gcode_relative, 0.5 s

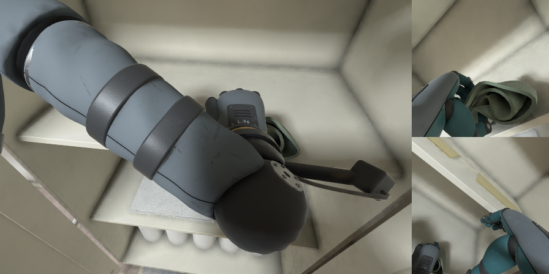R 291 -36 1314, 32 -8 -94, 94 -6 33, 96, tips 15 -12 123, 21 106 124, 4 106 125, -13 107 122, -28 104 102. L 403 -12 1014, 53 5 -85, -84 -9 -53, 7, tips 19 -31 107, 19 -59 109, 6 -48 69, -10 -41 57, -21 -41 52. Camera 134 10 1263, 70 9 -71, 13 -99 0

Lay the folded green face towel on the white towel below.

T2 G91 G1 X-5.8 Y1.3 Z18.2 A-0.3 B3.4 C0.7 S0.0
T2 M100 (thumb) -0.2 -1.8 -0.4
T2 M100 (index) -0.3 0.9 0.1
T2 M100 (middle) 0.0 -0.8 -1.2
T2 M100 (ring) -0.1 -1.3 -0.9
